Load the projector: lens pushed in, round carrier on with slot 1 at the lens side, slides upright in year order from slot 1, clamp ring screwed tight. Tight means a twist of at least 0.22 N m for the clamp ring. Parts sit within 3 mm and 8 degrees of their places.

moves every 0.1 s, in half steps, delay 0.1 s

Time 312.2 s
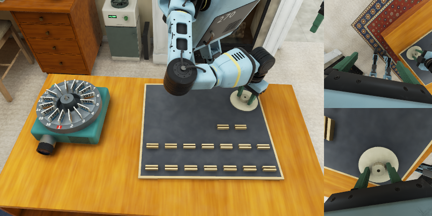C552 R589701414500600500440500580047e517642389 L654638451500600500417500445110e703607506

R503504504500500500496
hold
hold
R500500500500500500495
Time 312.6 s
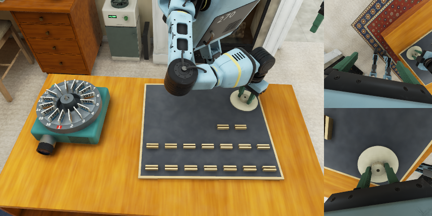C552 R590702414500600500440500580038e517642389 L654638451500600500417500445110e703607506

hold
R500500500500500500495
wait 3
R499490502
R497478501
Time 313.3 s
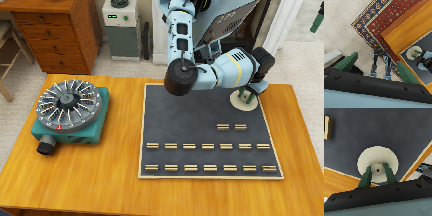C552 R590702414500600500440500580035e517642389 L654638451500600500417500445110e703607506

R494460499
R486446498
R469436494
R453436491e451458501
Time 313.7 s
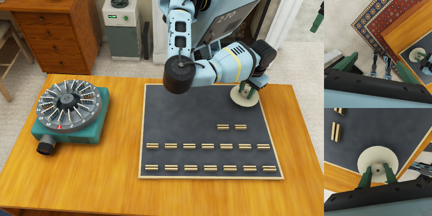C552 R587692414500600500440500580035e516639388 L654638451500600500417500445110e703606506

R435438487
R426440482
R422444482
R422446482
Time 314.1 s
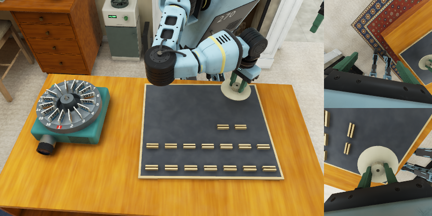C552 R573679411500600500440500580035e502630390 L654638451500600500417500445110e703606507

R422452482
R420458482
R416464480
R412472480
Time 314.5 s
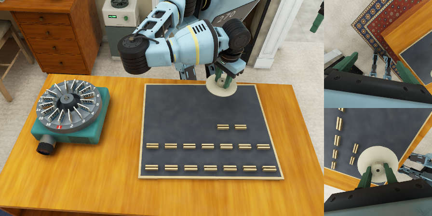C552 R556669407500600500440500580035e483625397 L654638451500600500417500445110e703606507

R411482482
R411488486
R409490485
R407488482
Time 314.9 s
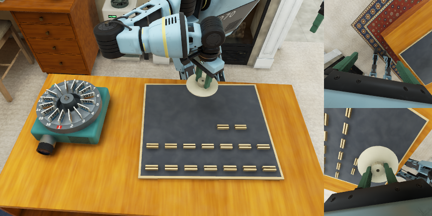C552 R537665403500600500440500580035e463622411 L654638451500600500417500445110e703606507

R406488484e435494589
R404486487
R407486486
R410484484e465500577
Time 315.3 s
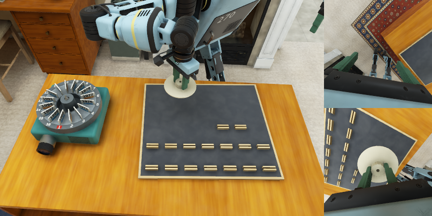C552 R516662400500600500440500580035e449620430 L654638451500600500417500445110e703607506

R408490483
R407492482
R404492483e484502561
R404492483
